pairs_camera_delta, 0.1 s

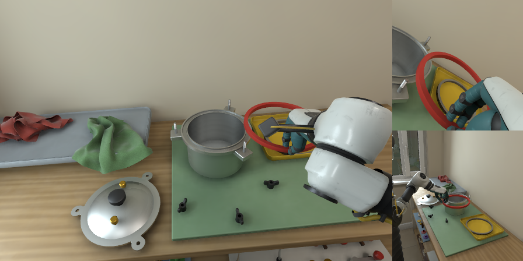R 216 36 520, 7 62 78, 11 -78 61, 2, tips 15 37 123, 25 53 125, 5 55 125, -10 43 56, -22 42 51. Base. Camera 1321, -5 -78 -62

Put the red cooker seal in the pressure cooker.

position x=-32 y=-29 z=-1 rotation rx=-0.4 ry=-5.9 rz=-4.6 grip=-2 thumb thumb_x=+5 thumb_y=+33 thumb_z=-17 index index_x=-6 index_y=-18 index_z=-9 middle middle_x=+0 middle_y=-18 middle_z=-12 ring ring_x=+0 ring_y=+0 ring_z=+0 little little_x=+1 little_y=-1 little_z=+0 | base forward=+0 left=+0 turn_left=+0.0
